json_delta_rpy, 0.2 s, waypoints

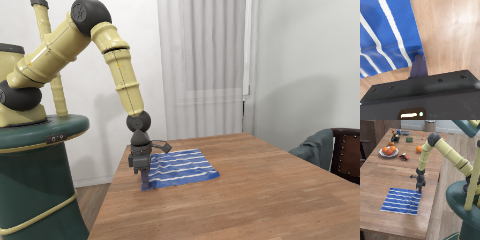R 451 185 13, 0 0 -100, 67 -74 0, 0. Camera 847 -145 339, -57 80 -21, 82 57 -5

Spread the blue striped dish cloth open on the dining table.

{"arm": {"position": {"x": 0.2, "y": 0.1, "z": -0.2}, "rotation": {"roll": -0.1, "pitch": 0.1, "yaw": 0.2}}}
